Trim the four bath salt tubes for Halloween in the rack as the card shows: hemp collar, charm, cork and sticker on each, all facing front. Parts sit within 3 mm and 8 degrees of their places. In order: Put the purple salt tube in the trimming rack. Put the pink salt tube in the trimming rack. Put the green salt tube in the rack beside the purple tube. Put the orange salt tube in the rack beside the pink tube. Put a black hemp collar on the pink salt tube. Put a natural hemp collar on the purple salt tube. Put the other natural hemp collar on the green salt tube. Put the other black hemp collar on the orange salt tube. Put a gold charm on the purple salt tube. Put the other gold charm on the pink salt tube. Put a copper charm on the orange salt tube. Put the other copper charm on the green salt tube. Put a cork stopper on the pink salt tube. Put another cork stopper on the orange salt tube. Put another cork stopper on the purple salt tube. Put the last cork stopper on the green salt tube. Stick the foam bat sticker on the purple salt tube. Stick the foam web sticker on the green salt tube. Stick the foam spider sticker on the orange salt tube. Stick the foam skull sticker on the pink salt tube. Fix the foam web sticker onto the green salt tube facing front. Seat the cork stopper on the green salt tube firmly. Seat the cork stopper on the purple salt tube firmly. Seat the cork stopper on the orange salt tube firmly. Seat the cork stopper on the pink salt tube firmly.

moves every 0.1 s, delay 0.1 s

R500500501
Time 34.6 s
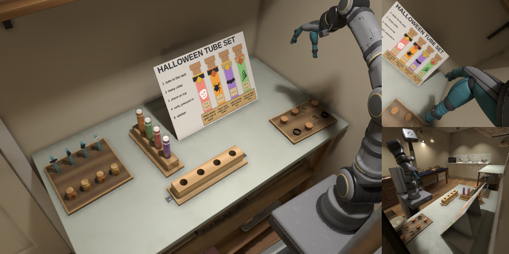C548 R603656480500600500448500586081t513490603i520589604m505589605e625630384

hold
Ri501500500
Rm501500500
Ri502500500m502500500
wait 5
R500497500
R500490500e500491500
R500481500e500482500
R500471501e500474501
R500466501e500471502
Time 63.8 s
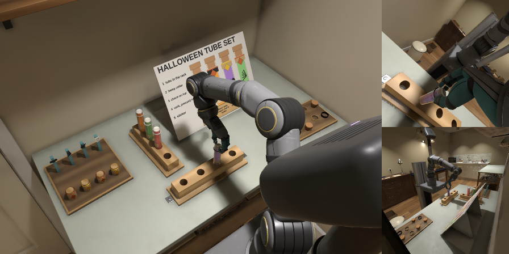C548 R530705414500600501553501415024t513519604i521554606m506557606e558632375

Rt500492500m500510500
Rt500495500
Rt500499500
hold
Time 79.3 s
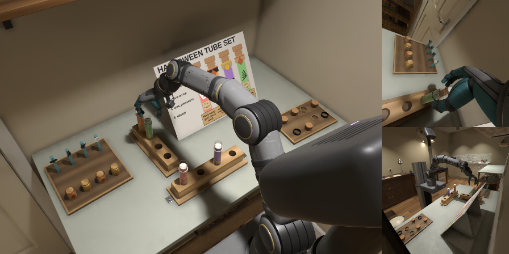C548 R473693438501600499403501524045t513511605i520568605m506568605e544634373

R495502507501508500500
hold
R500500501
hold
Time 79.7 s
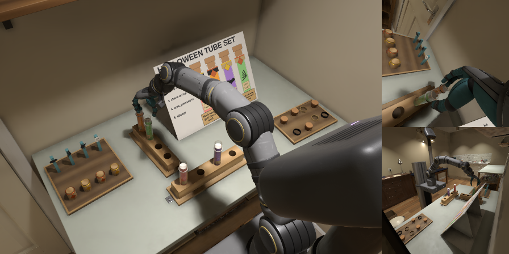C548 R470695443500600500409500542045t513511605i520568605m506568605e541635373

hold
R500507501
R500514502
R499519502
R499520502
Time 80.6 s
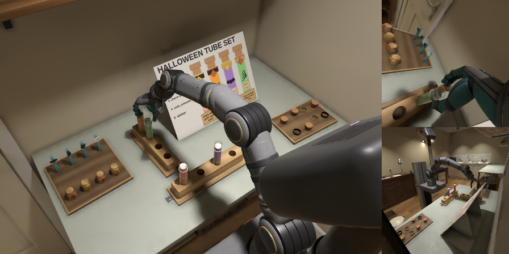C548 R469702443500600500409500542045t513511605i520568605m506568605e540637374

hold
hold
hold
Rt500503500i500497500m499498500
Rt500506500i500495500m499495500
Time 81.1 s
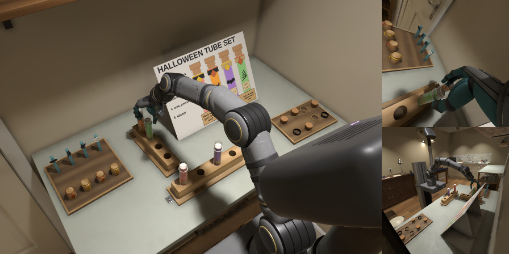C548 R469705443500600500409500542045t513511605i520568605m506568605e540638375

Ri500495500
Rt500505500i500495500m500496500
Rt500504500i500495500m500496501
Rt500504500i500495500m500496501
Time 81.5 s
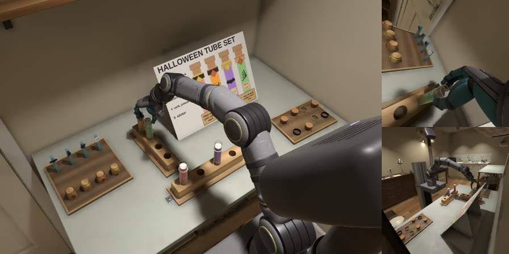C548 R469705443500600500409500542033t513516605i520562605m505563605e540638375

Rt499504500i500495500m500495500
Rt499504500i500495500m500494500
Rt500505500i500494500m500494500
Rt500505500i500494500m500495500
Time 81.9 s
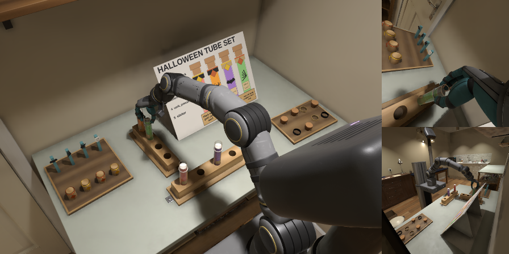C548 R469705443500600500409500542023t513521605i520556606m505557605e540638375

Rt500500499i500498500m500494500
Rt500504499i500498499m500498499
Rt501509497i499496498m500497498
Rt501515496i499495498m500496497
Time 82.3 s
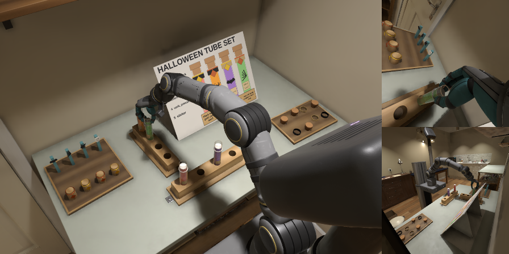C548 R469705443500600500409500542021t512520605i520553605m505553606e540638375

hold
Rt501513497i499494498m500495498
Rt501512497
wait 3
R500498501
hold
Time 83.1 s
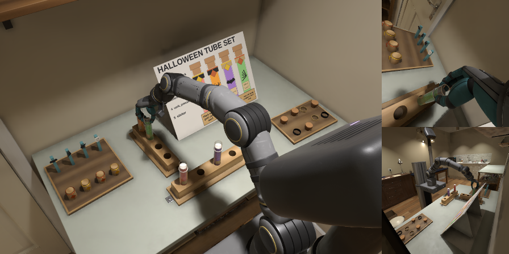C548 R469705443500600500409500542019t513523604i520553605m505554605e540638375

hold
R501499500
hold
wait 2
R500490501
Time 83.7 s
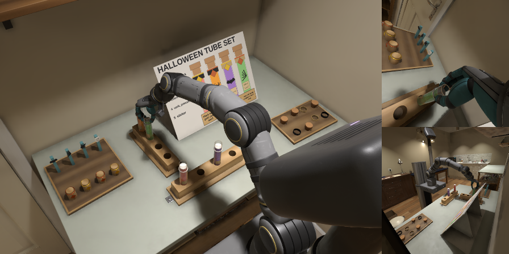C548 R469704443500600500409500542019t513523604i520553605m505554605e540638375

R500481501
R501472501
R503467500500499500500
R509468498500495500500
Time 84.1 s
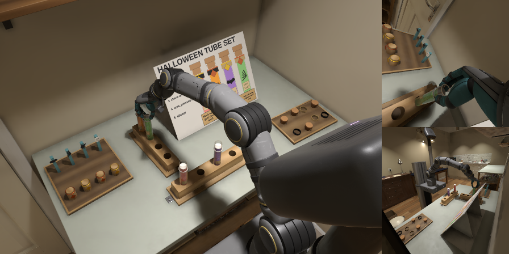C548 R469700444500600500409500542019t513523604i520553605m505554605e540637374

R518471496500490500500
R534477492500480500500
R550484488499471500500
R563491484499463500500
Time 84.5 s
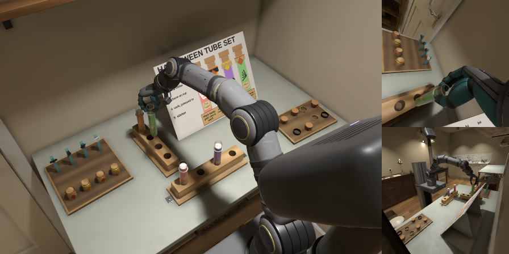C548 R475691442501600501405500531019t513523604i520553605m505554605e544634373

R570496481499459500500
R574498479499457501500
R576499478499457501500
R578498478499457500500
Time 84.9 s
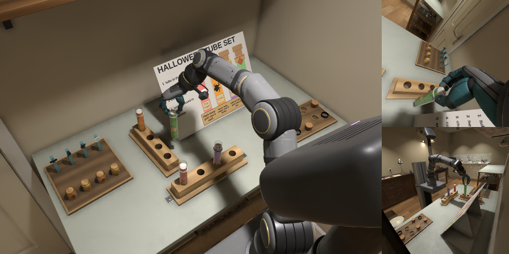C548 R495690437501600501400501491019t513523604i520553605m505554605e555631373

R578497478499457500500
R577497480499456500500
R576498480499456500500
R574499481499457499500
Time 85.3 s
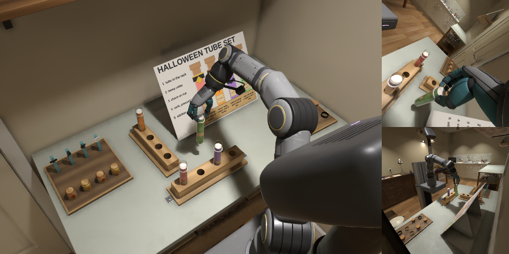C548 R515689431500600501411500454019t513523604i520553605m505554605e564630373

R571501480499459499500
R560504483499465499500
R547506487499471499500
R530506492499481499500
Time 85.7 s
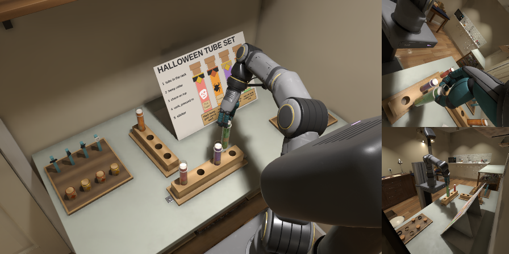C548 R539689425500600501442501419019t513523604i520553605m505554605e569631373

R516504496
hold
hold
hold
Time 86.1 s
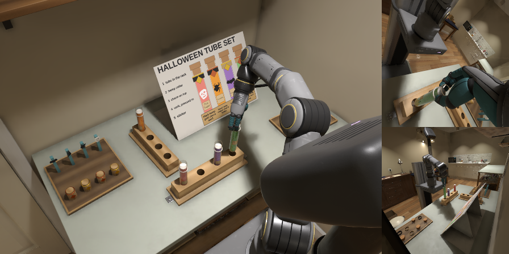C548 R544691424500600500452500412019t513523604i520553605m505554605e571631373

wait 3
R500500500
hold
hold
R500504500499500500500
R500508501
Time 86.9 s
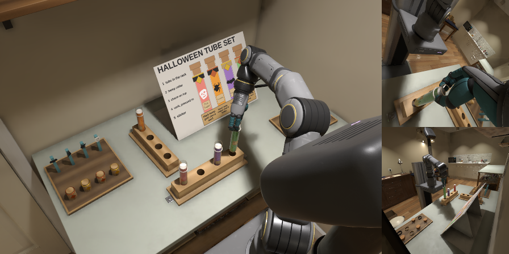C548 R544691424500600500452500412019t513523604i520553605m505554605e571631373

R500512501498500501500
R499513501
R499515501
R499517501
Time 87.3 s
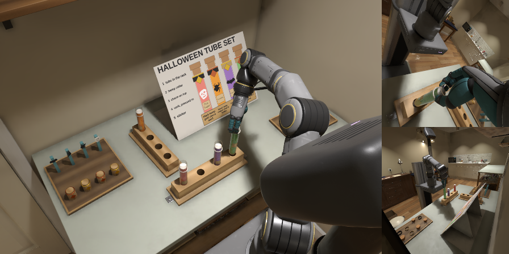C548 R544694424500600498452499412019t513523604i520553605m505554605e571632374

R500519501
R500519501
R500519501
R500517500
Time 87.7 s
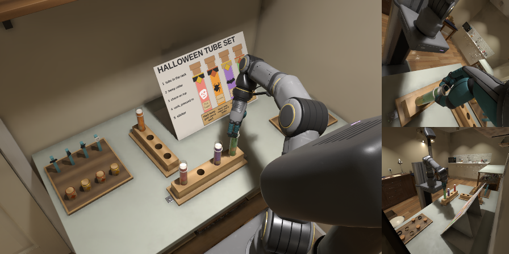C548 R544700424500600498452498412019t513523604i520553605m505554605e571634376

R500515500
R500511500
R501507500
hold
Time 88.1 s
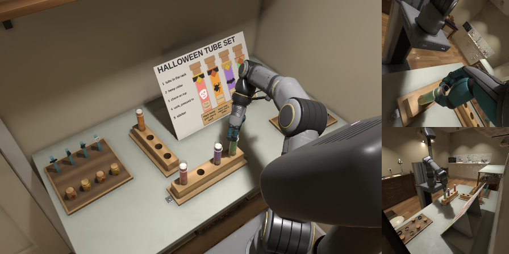C548 R544704424500600498452498412019t513523604i520553605m505554605e572635377

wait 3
Rt501506499i499497499m500497499
R499501500t501500500i500499500m500499500
Rt500499500i500501500m500501500
Rt500499500i500502500m500502500
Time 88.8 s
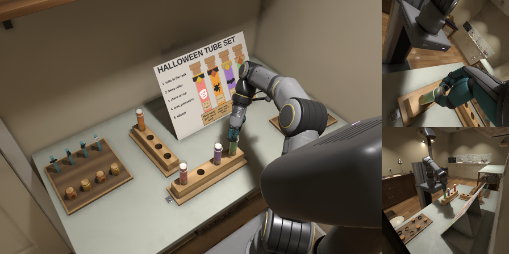C548 R544705424500600498452498412020t513521604i520554605m505554605e572635377

Rt500498500i500503500m500503500
Rt500498500i500503500m500503500
Rt500492500i500509500m500509500
Rt500491500i500511500m500511500
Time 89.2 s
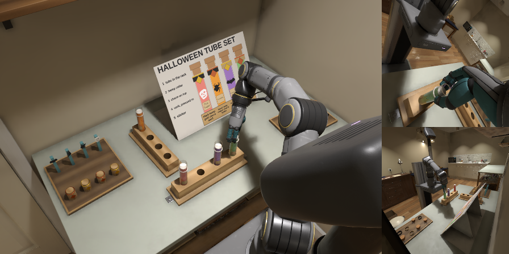C548 R544705424500600498452498412024t513520604i520556605m505557605e572635377

hold
hold
hold
hold
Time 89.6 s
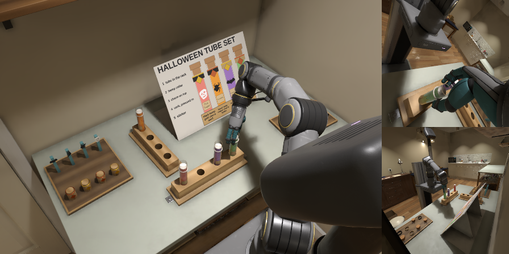C548 R544705424500600498452498412043t513512604i520567605m505567605e572635377

R500499501
hold
R500493501
R501481501
R493473504500506500500
R477473509500517500500
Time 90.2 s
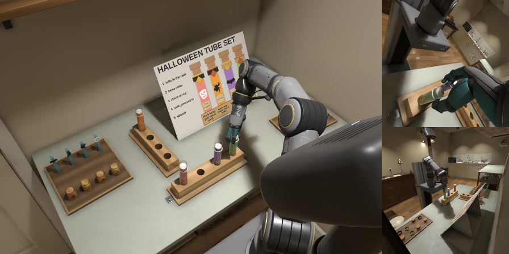C548 R544703424500600498452498412044t513511604i520567605m505568605e572635377

R459479514500529500500
R445485520500539500500
R438489522500544500500
R435491524500546500500
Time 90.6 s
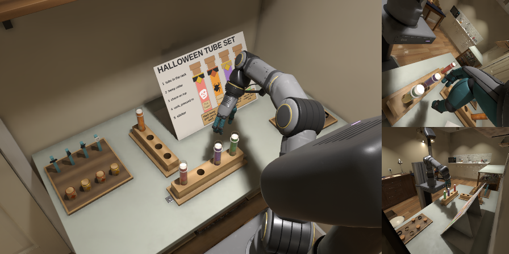C548 R533696428500600499430499429044t513511604i520567605m505568605e569633376

R433493524500547500500
R432494524501547500500
R431495524501548501500
R431496525501548501500
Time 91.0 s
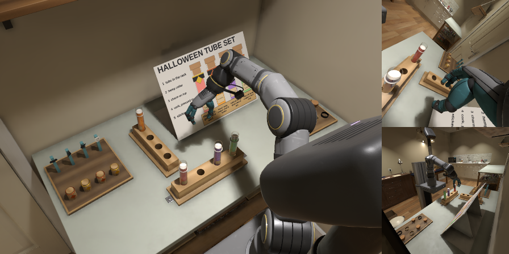C548 R513694435500600499405500469044t513511604i520567605m505568605e564632375

R431497525501548501500
R432498526501547500500
R433499527501547500500
R434499527501547500500
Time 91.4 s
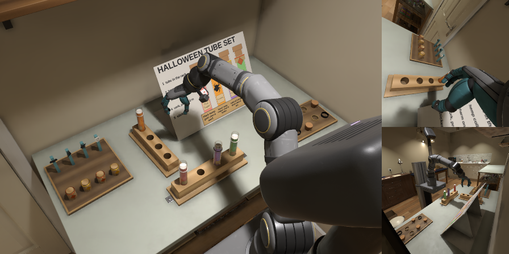C548 R495693442500600499401500512044t513511604i520567605m505568605e556631374

R434499526502547500500
R433500523502546500500
R437502520502542500500
R446505516502536500500
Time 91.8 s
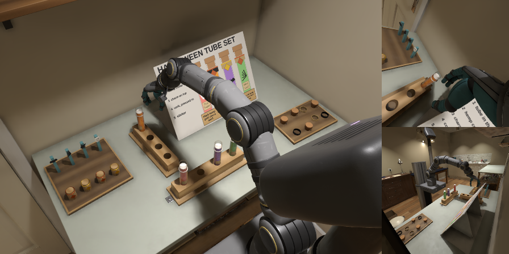C548 R474694450501600498421502562044t513511604i520567605m505568605e541635373

R461506511502527500500
R477505506
hold
hold
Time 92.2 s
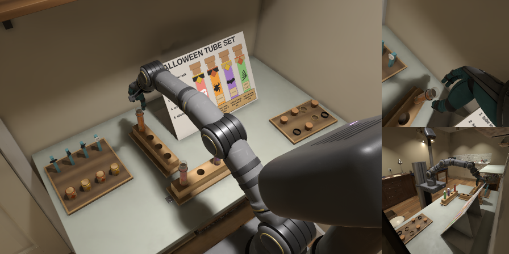C548 R462695454500600499441501581044t513511604i520567605m505568605e527645372

R499500501
hold
hold
hold
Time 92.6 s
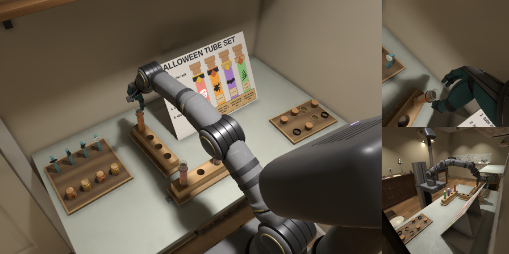C548 R461695454500600499442501582044t513511604i520567605m505568605e526646372

R500506500
R500512501
R500517501
R501519501
R501519500
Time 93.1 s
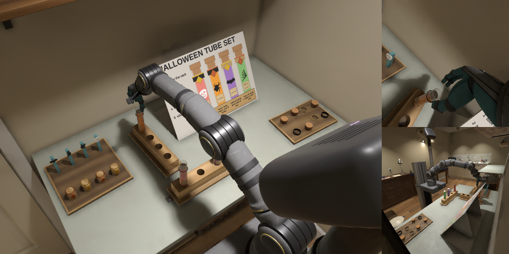C548 R461698454500600500442501582044t513511604i520567605m505568605e526646372

R501518499
R500513499
hold
hold
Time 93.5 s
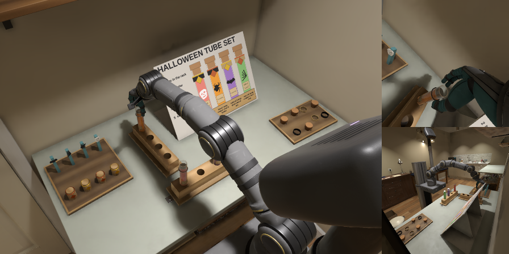C548 R461703454500600500442501582044t513511604i520567605m505568605e526647372

hold
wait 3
R501499501
R502499501
hold
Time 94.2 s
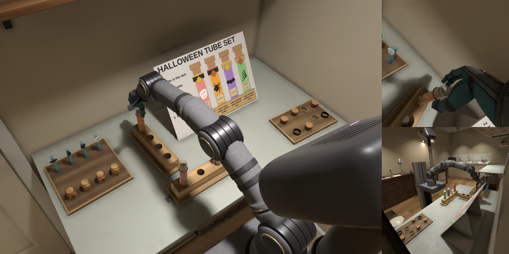C548 R461704454500600500442501582044t513511604i520567605m505568605e525647372

hold
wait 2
Rt500506500i500495500m500495500
hold
Ri500495500m500495500
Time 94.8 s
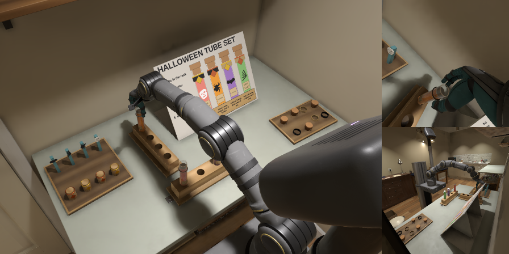C548 R461704454500600500442501582043t513511604i520567605m505567605e526647372

Rt500504500i500495500m500495500
Rt500504500i500495500m500495500
Rm500495500
Rt500504500i500495500m500495500
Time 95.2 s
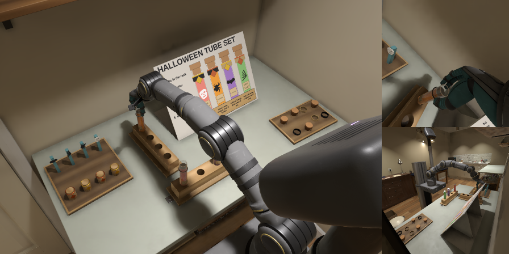C548 R461704454500600500442501582030t513517604i520560605m505560605e526647372

Rt500504500i500496500m500495500
Rt500504500i500495500m500495500
Rt500504500i500495500m500495500
Rt500501500i500499500m500499500
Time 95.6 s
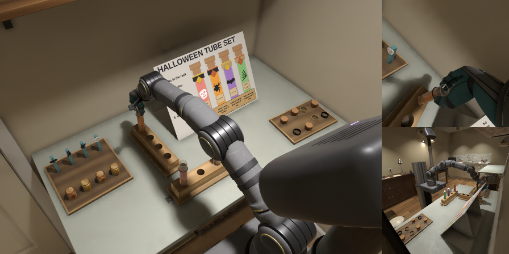C548 R461704454500600500442501582022t513521604i520556605m505555605e526647372

Rt500506499i499499499m500498499
Rt501511497i499497499m500497498
Rt501514496i499495498m500495497
Rt501512497
Rt500512497i499493498m500493498
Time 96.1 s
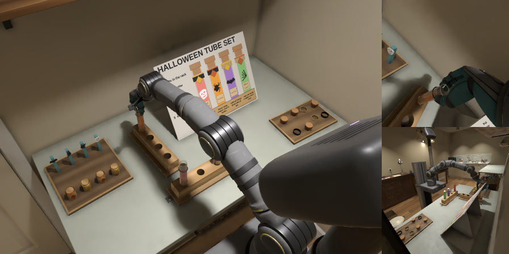C548 R461704454500600500442501582019t513523604i520555605m505554605e526647372

hold
R500495500
R500486500t501512497
R500477500
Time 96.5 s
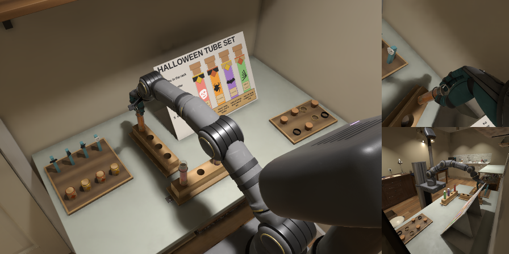C548 R461704454500600500442501582019t513523604i520554605m506554605e526647372

R499469500
R502467498500498500500
R506468494500494500500
R516474485500486500500
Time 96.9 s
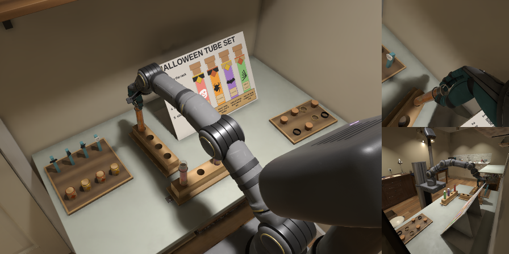C548 R461697454500600500442501581019t513523604i520554605m506554605e526646372

R530481473500477500500
R542487462500468501500
R550491454500462500500
R553493450500458500500
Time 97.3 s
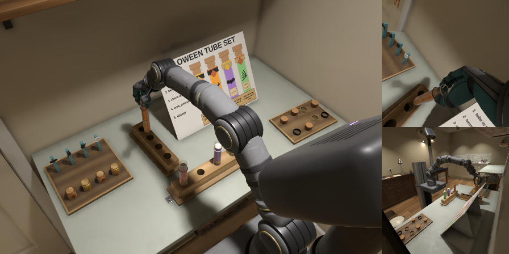C548 R469690446500600500425500566019t513523604i520554605m506554605e535635369

R554494450500456500500
R555495450499456500500
R556497450499456500500
R557498450499456500500
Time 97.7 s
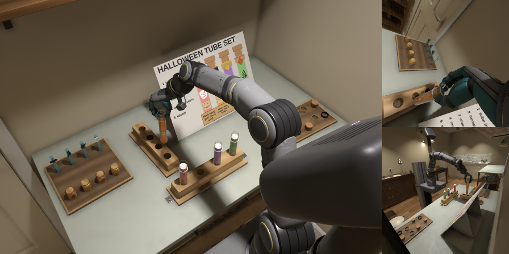C548 R483689433501600501405500533019t513523604i520554605m506554605e551624364

R558499449499455500500
R557500448499456500500
R555501448498457500500
R549503453498461500500
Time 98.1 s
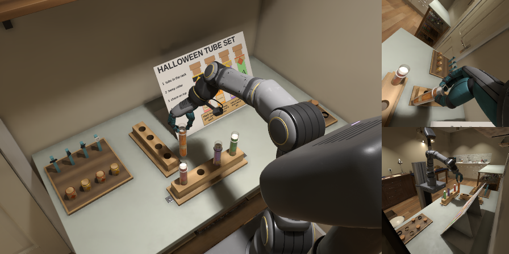C548 R503688416501600502402501482019t513523604i520554605m506554605e560619357

R540505461498467500500
R528506472498476500500
R516505484
R507502493499493500500
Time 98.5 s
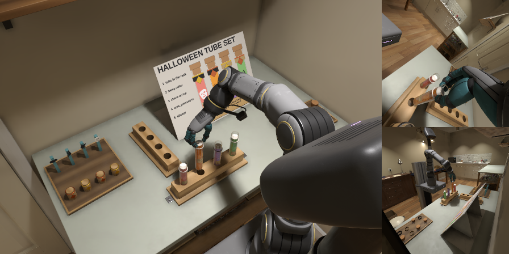C548 R514690405500600501413500451019t513523604i520554605m506554605e562617351

R503501498
hold
hold
hold
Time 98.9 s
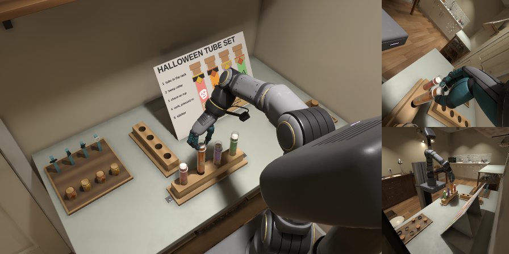C548 R516690403500600500415500448019t513523604i520554605m506554605e562617351

R500503501
R500507502500500501500
R500511502501500502500
R501513502
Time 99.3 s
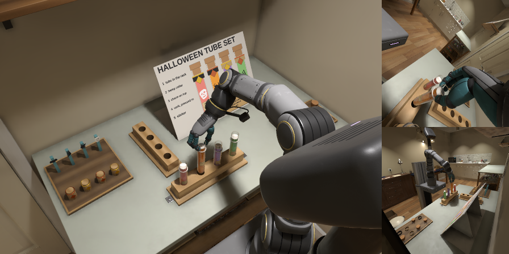C548 R516691403499600500415500447019t513523604i520554605m506554605e562617351

R501515502501500502500
R501517501
R501518500
R501518500
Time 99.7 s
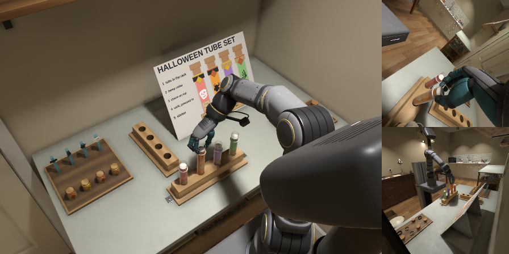C548 R516696404498600501415498447019t513523604i520554605m506554605e563618353

R501518500
R501518500
R500516501
R500513501
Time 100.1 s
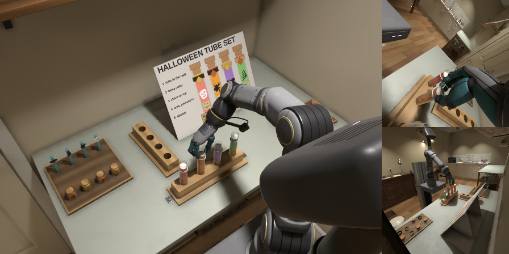C548 R516701404497600501415498447019t513523604i520554605m506554605e563619355

Rt502512497i499495499m499493497
hold
hold
hold
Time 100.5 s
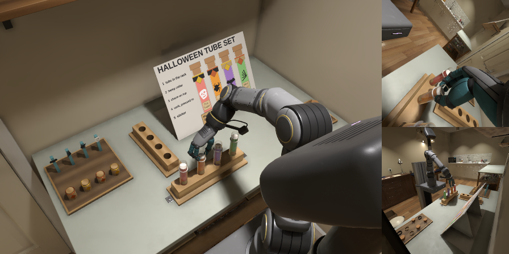C548 R516704404497600501415498447019t513523604i520554605m505553605e563619357

Rt501506499i500497500m500497499
Rt499500500i501500500m501500500
Rt500499500i500501500m500501500
Rt500499500i500502500m500502500
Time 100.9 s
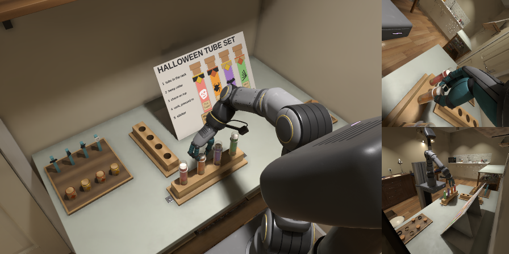C548 R516704404497600501415498447020t513521605i521555606m505554605e563619357

Rt500498500i499503500m500502500
R500500501t500497500i500503500m500503500
Rt500492500i500508500m500510500
Rt500491500i500510500m500511500
hold
